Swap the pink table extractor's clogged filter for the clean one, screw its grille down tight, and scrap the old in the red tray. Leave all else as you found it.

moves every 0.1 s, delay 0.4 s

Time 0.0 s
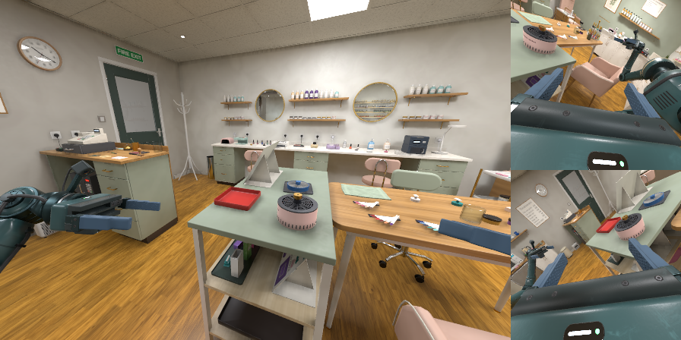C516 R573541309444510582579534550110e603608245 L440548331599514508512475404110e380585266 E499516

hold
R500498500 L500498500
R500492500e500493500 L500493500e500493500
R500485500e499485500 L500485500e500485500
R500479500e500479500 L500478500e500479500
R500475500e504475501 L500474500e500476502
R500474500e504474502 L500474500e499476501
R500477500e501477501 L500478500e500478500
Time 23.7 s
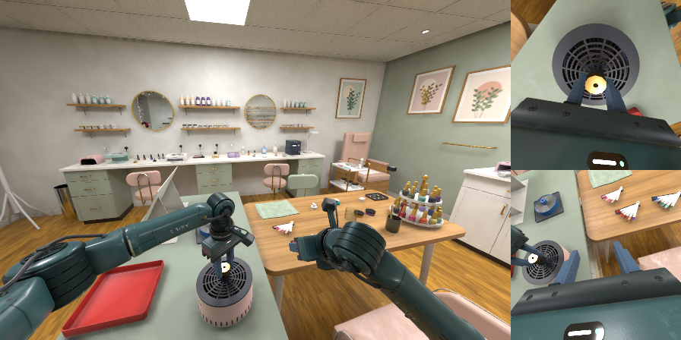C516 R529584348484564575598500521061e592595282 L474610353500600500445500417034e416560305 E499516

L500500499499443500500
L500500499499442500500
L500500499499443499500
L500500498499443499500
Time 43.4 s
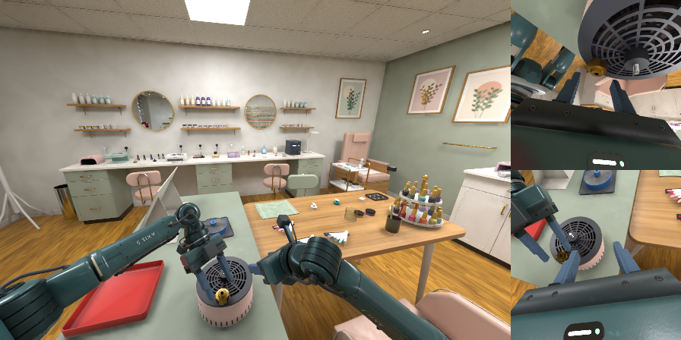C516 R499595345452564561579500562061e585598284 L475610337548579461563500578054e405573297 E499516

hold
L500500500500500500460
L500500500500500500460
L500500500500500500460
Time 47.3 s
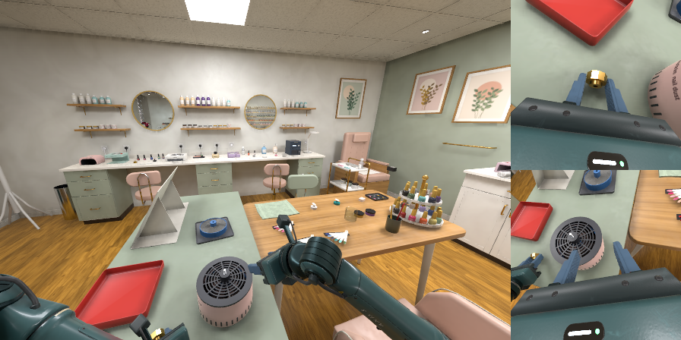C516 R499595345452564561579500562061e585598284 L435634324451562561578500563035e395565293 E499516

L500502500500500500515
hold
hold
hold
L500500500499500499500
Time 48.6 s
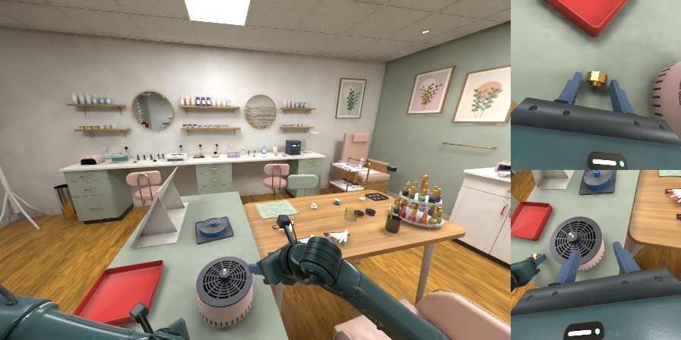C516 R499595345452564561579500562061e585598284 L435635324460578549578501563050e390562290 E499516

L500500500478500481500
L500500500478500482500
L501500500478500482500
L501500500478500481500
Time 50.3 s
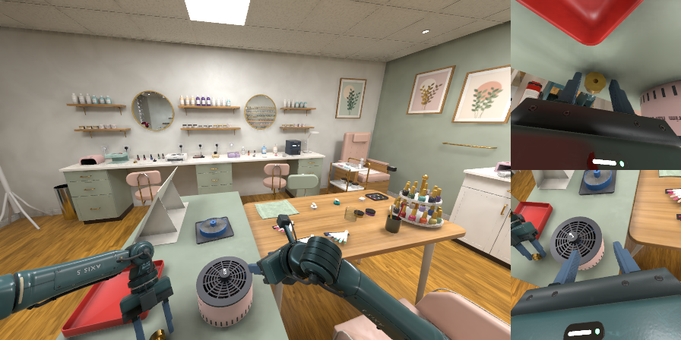C516 R499595345452564561579500562061e585598285 L435635324535583457578499563045e384563285 E499516

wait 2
L500497500503500503500
L500494501507500506500
L499493501511500509500
L499495500514500512500
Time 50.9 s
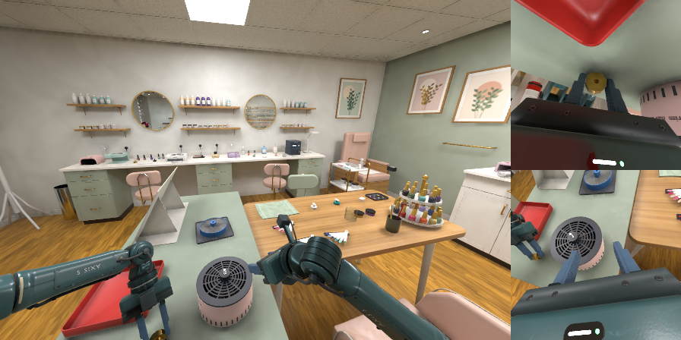C516 R499595345452564561579500562061e585598285 L435635324535583457578499563035e384563284 E499516

L499496500518500515500
L499497501520500517500
L499499501521500517500e496485497
L499500501521500517500
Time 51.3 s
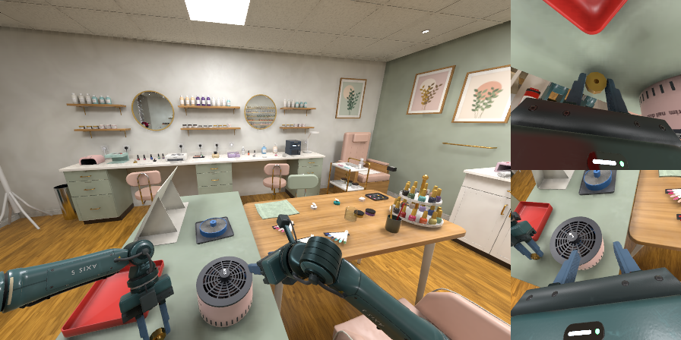C516 R499595345452564561579500562061e585598285 L435634324529589465578500563035e382560283 E499516

L499499501521500518500
L499499501522500518500
L499500501522500518500
L499499501522500518500
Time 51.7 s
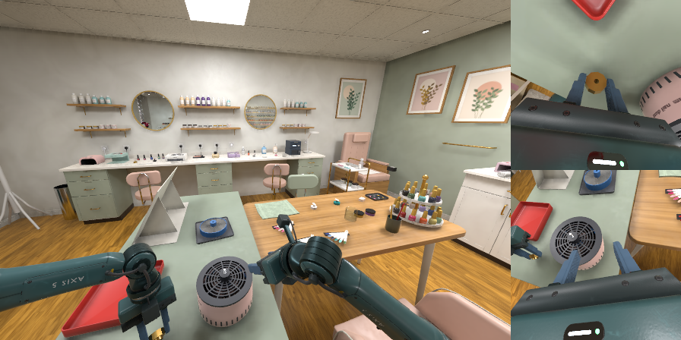C516 R499594345453564561579500562061e585598285 L434632324503600496578500563035e379552280 E499516

L499499501521500518500
R499501500 L500500501521500517500
R492503502 L500501501522500517500
R483506504 L499501501521500517500
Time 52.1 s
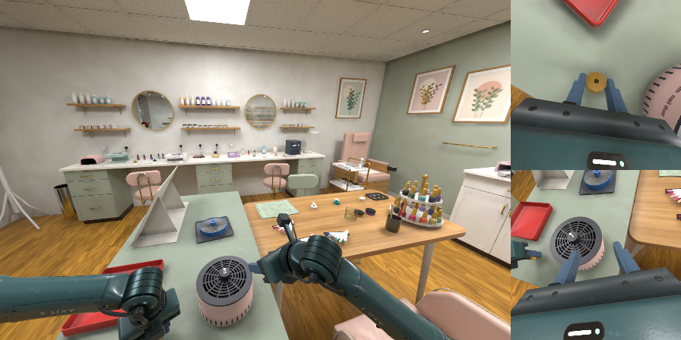C516 R499594345452564561579500562061e585598285 L434632325480595524578500562035e381552282 E499516

R472510506 L499502501518499515500
R464513507 L500504501513499510500
R462513507 L500506500507500505500
R465512507 L500506500
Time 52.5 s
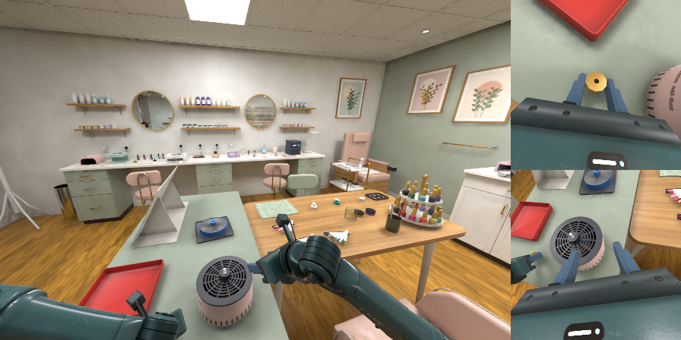C516 R498595345453564561579500562061e584598285 L434632325459575551578500562035e389557290 E499516

R474508505 L500505500
R483505503 L500504500
R492503501
hold
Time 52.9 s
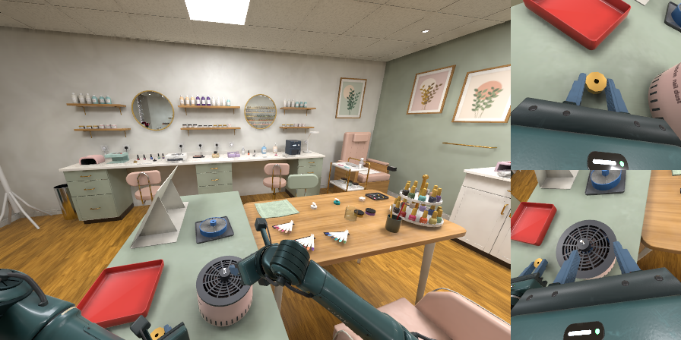C516 R484599348453564561579500562061e572600289 L434633325448556564578500563035e397564295 E499516

L500502500499500500500
hold
hold
R500500501 L500500500500500500500
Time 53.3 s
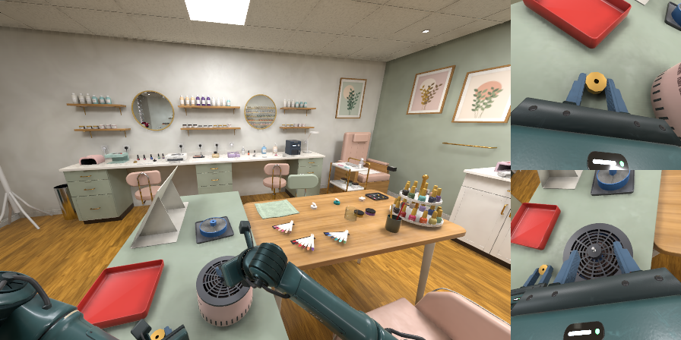C516 R476602350453564561579500562061e565600290 L434634325448555565578500563035e398565295 E499516

hold
hold
hold
R494505503 L500500500500500500525
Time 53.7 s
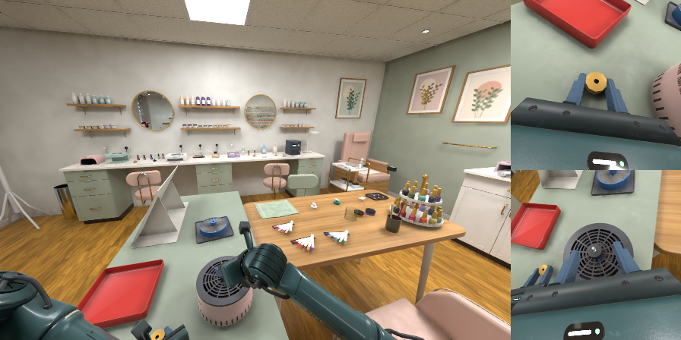C516 R476602349452564561579500562061e565600290 L434634325448555565578500563035e398565295 E499516

R488511506
R488519507
R492522506 L500499500
R496520505 L500492500
R498514502 L500483500499501500500
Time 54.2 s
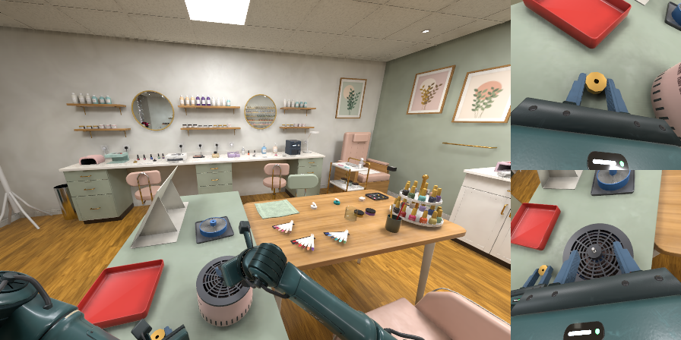C516 R475603350452564561579500562061e564600290 L434634325448555565578500563035e398565295 E499516

R499508501 L501474501499504500500
L503470503499507500500
L507473510499511500500
L510480516499514500500
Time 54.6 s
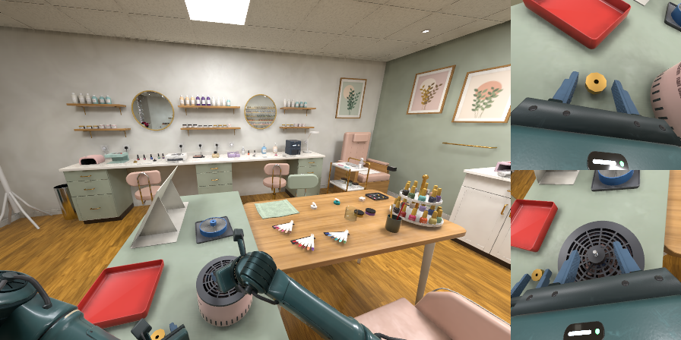C516 R471611353453564561579500562061e562602289 L434633325448555565578500563060e398565295 E499516

L510485517499514500500e492479496
L508487514498513500500
L506484507498513499500
L504480500499513499500
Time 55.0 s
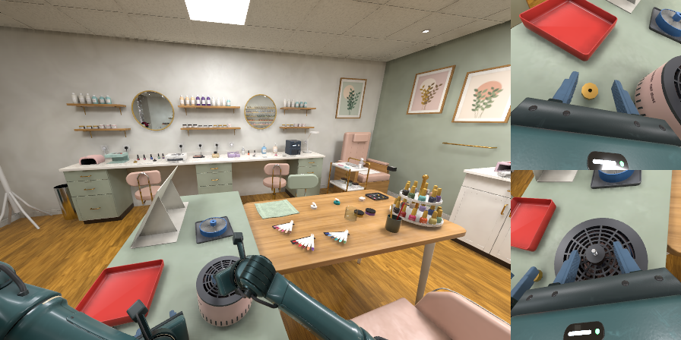C516 R471613353452564561579500562061e562603288 L435622327454557569584501555060e393557293 E499516

L503477494499513500500
L502478492499512500500
L502483493499509500500e486486484
L502489495499506500500
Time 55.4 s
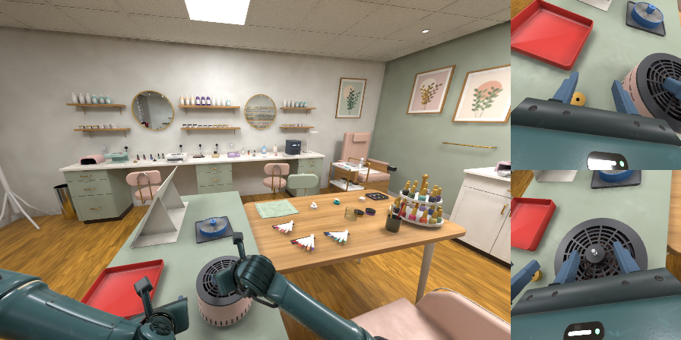C516 R471613353452564561579500562061e562603288 L439615333469559575593502537060e389549290 E499516

L502495498500503500500
hold
hold
R500500500500500500460
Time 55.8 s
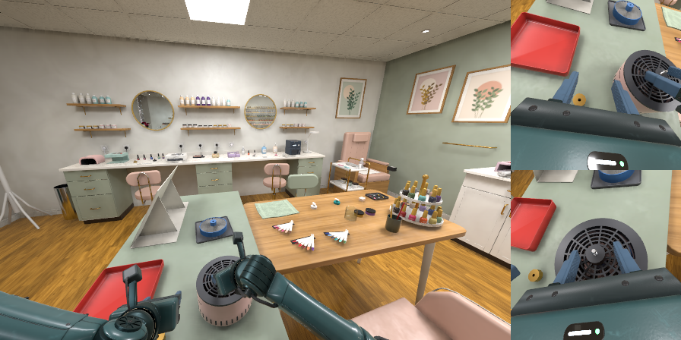C516 R471613353452564561579500562061e562603288 L440607330482560578598502521060e381542282 E499516

R500500500500500500460
R500500500500500500460
R500500500500500500460
R500499500500500500460
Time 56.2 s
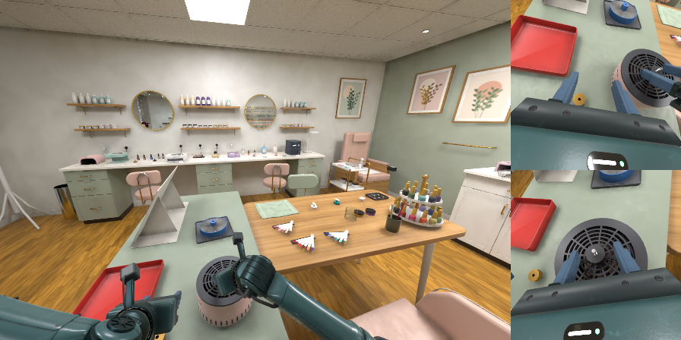C516 R471613353452564561579500562061e562603288 L440605330484560579598502518060e380541281 E499516

R500500500500500500467
hold
hold
hold
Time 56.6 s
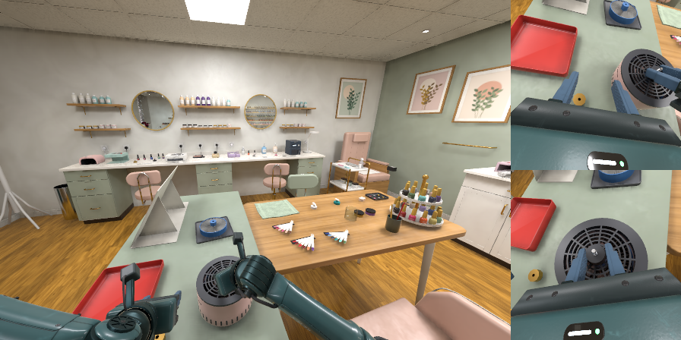C516 R471613353452564561579500562031e562603288 L440605330484560579598502518060e381541281 E499516

hold
R500489500
R500477500
R500467500
R503464501500501500500 L501500501500501500500
R513463507500504500500 L506501506499504500500
R526466513500507500500 L512502514499507500500
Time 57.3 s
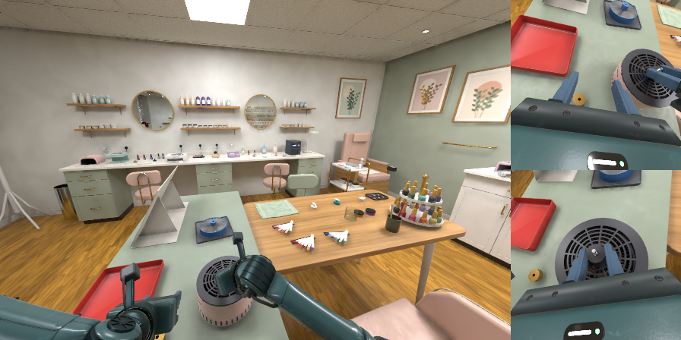C516 R471612353452564561579500562031e562602289 L440606330484560579598502518060e381541281 E499516

R538471518500510501500 L522503524499511499500
R544477521500512501500 L529504530498514499500e511493512
R548481523500513500500 L532501525498517500500
R549483523500513500500 L532497516498518500500e507497506
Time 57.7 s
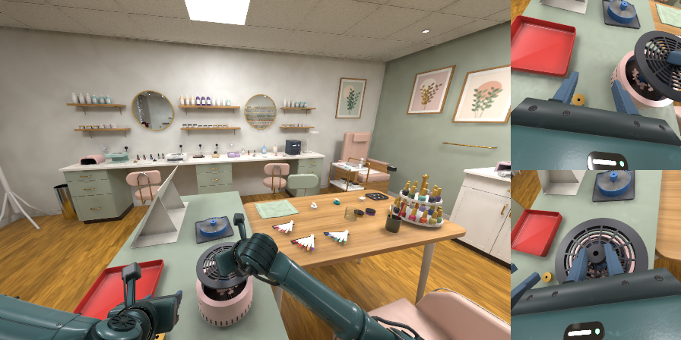C516 R474597354454564562580500560031e561596294 L441606331486560579599502516060e381541282 E499516

R544484520500512500500 L532495509498519499500e500502501
R537487517500510500500 L532495508498519499500
R527491513500508500500 L530497511498518500500
R518495509500505500500 L527499514498516500500
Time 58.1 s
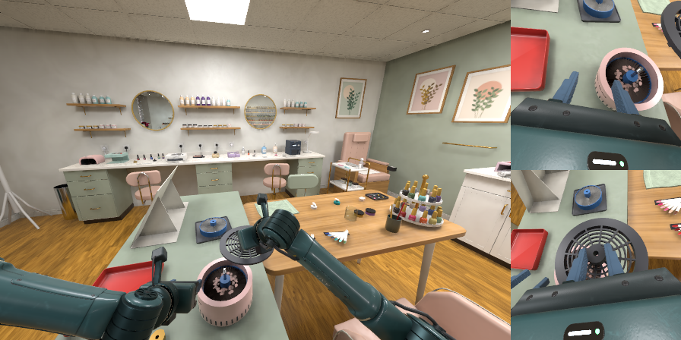C516 R491587363464564568589500546031e568592296 L452607341501562578600502497060e385539286 E499516

R509497504500503500500 L521499512499512499500
L514499508500508499500
hold
L502500501
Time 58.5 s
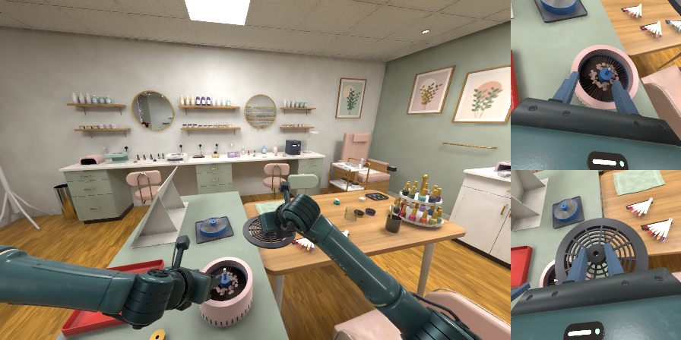C516 R507582370475564573595501533031e574589296 L465605345522565573596501470060e387539288 E499516

L500500500
R500500500
L500501501500500500492
L502510504
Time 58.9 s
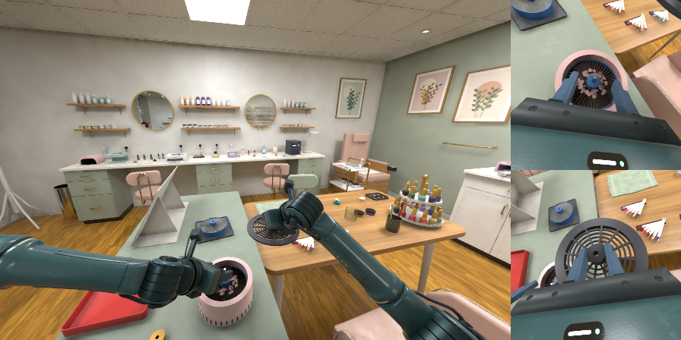C516 R509581371477564573595500530031e575588297 L472605349531565569591500459060e389538290 E499516

L504519508
L505526512
L505527512
L504523509
L502516505
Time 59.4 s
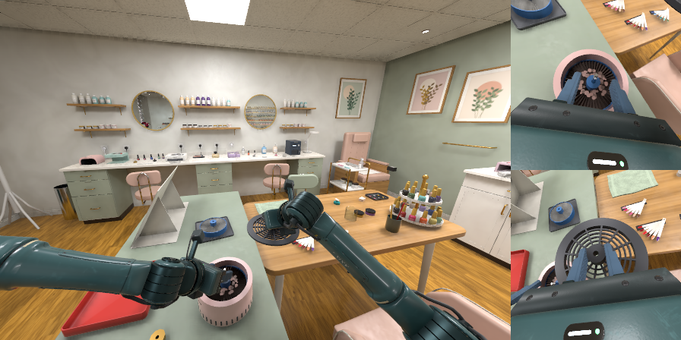C516 R509581371477564573595500530031e575588297 L472608350531565569591500458052e390539291 E499516

L501508502500500500500
L500503500
L500500500
L500500500500500500460
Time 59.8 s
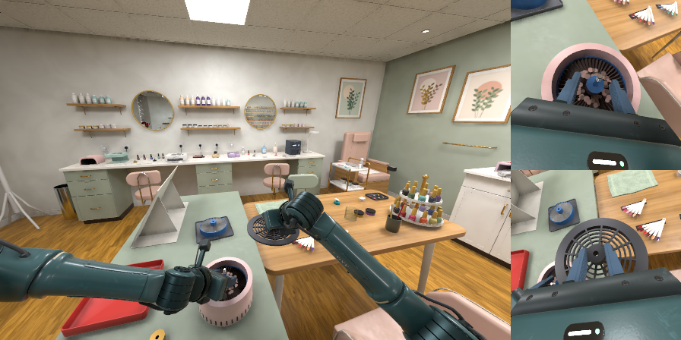C516 R509581371477564573595500530031e575588297 L474619355531565569591500458052e394548294 E499516

L500500500500500500460
L500500500500500500460
L500500500500500500460
L500500500500500500467
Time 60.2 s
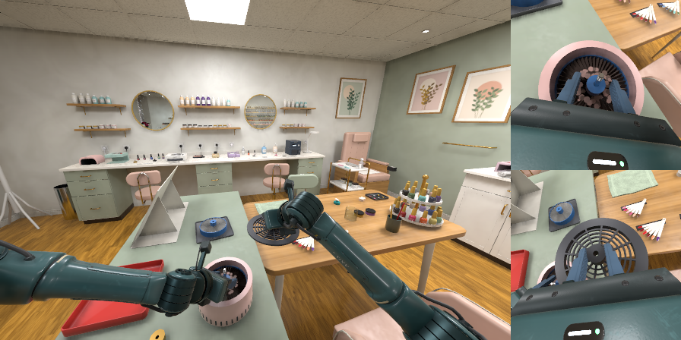C516 R509581371477564573595500530031e575588297 L474620355531565569591500458052e394549295 E499516

hold
hold
hold
L500489500e501489500
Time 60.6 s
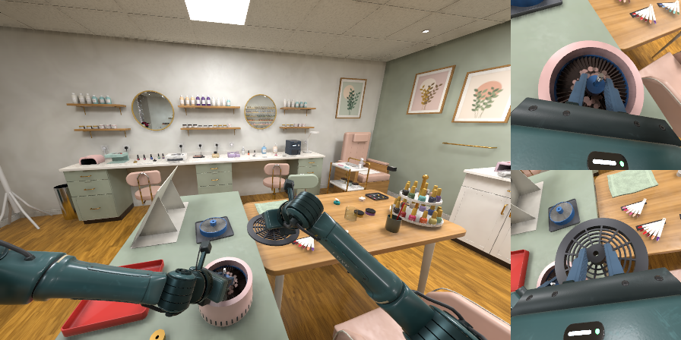C516 R509581371477564573595500530031e575588297 L474620355531565569591500458030e394549295 E499516

L500476500e498478498
L500465500
L500461500
L500460500e496471492
L497460500e496471490
L487468500500497500500e492478487
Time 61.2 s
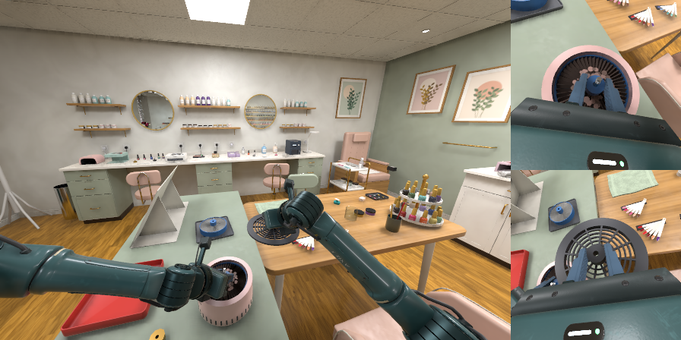C516 R509581371476564573595501530031e575588296 L474615355531565569591500458030e394544294 E499516

L473478502500493500500e485486483
L459491503500490500500e479499480
L450500503500488500500e474504476
L445505503500487500500e475508475
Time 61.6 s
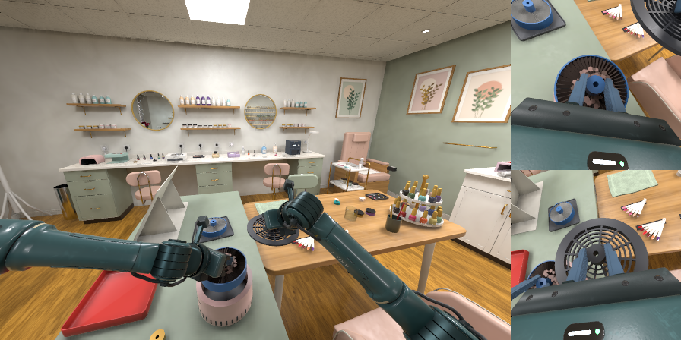C516 R509581371477564573595501530031e575588296 L474598355532565569591500458030e392533291 E499516

L444506503500487500500e474514473
L444506503500487500500e476519473
L443507503500486500500e479516474
L443506503500486500500e483511475
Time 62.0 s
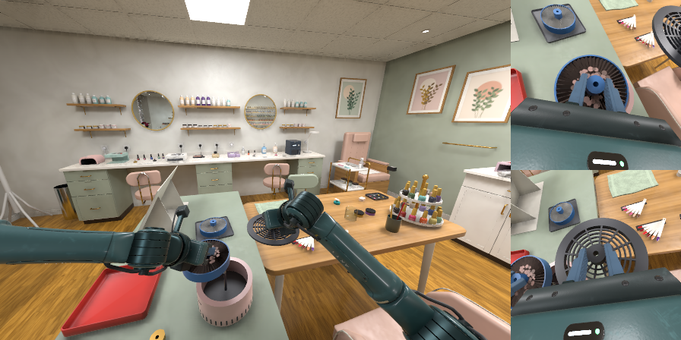C516 R509581371476564573595501530031e575588297 L458593356522565572596500471030e384531283 E499516

L444507502500487501500e486510477
R500500500 L444509502500487501500e487513477
L444511502500487500500e489516479
L447516502500488500500e491513482
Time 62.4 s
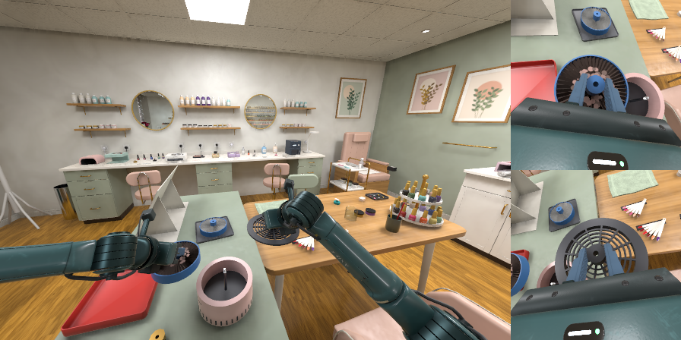C516 R509581371476564573595501530031e575588297 L434596357508566575599500490030e374537271 E499516

L451522502500490500500e494511487
L460529502501493500500e497509493
L468533501500495500500
L479528500500497500500
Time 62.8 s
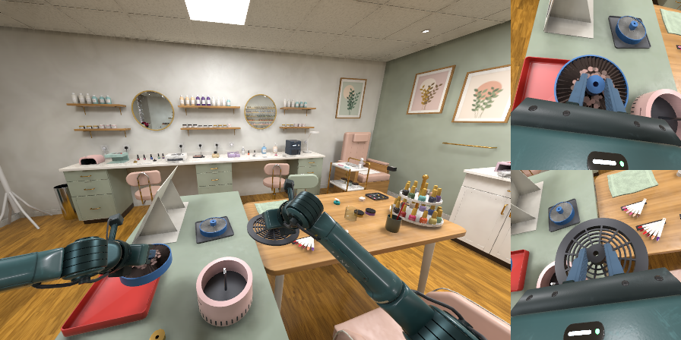C516 R509581371477564573595500530031e575588297 L411600358493566575600500509030e368542261 E499516

L488520500
L496510500
hold
hold
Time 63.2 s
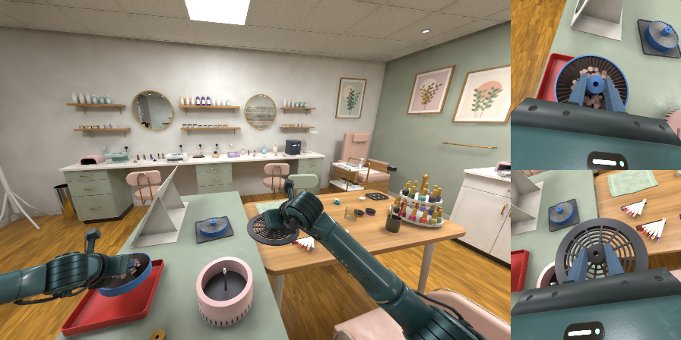C516 R509581371477564573595500530031e575588297 L393611359485565574598500520030e367546258 E499516

L500500500
L500501499
L499508497
L497516496
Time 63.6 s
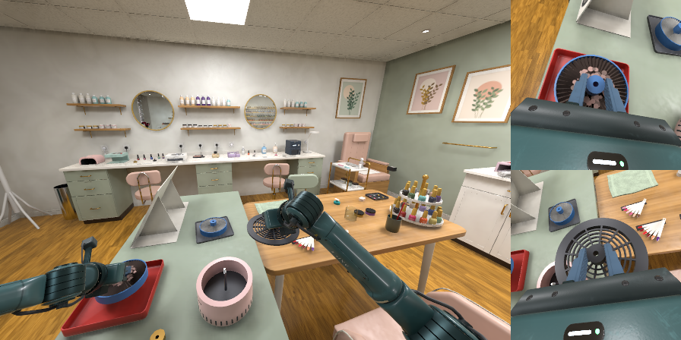C516 R509581371477564573595500530031e575588297 L390617359484565574598500521030e367548258 E499516

L496520495
L498519496
L499515497
L500510499
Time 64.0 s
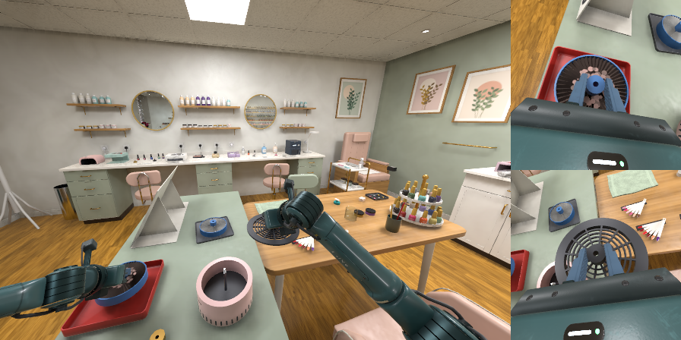C516 R509581371476564573595500530031e574588297 L389620358484565574598500521030e367549259 E499516

L500505500
L500502500500500500530
hold
hold
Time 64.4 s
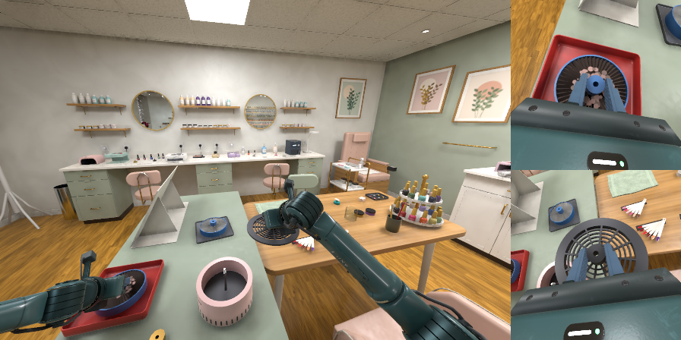C516 R509581371477564573595500530031e575588297 L388626357484565574598500521030e367551259 E499516

hold
hold
hold
hold
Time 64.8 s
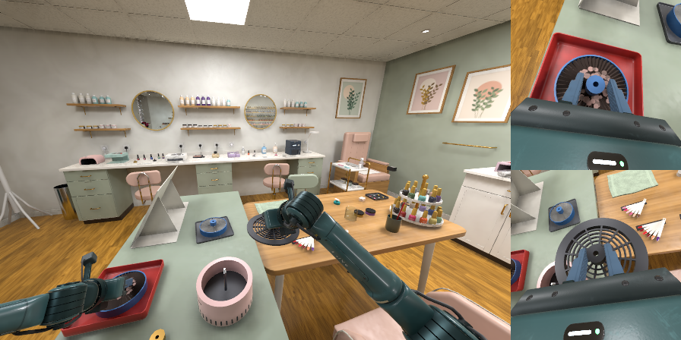C516 R509581371477564573595500530031e575588297 L389627357484565574598500521047e367552260 E499516

hold
L500488498
L500476496
L495463493500498500500
L487458490500495500500
L474459488501491500500
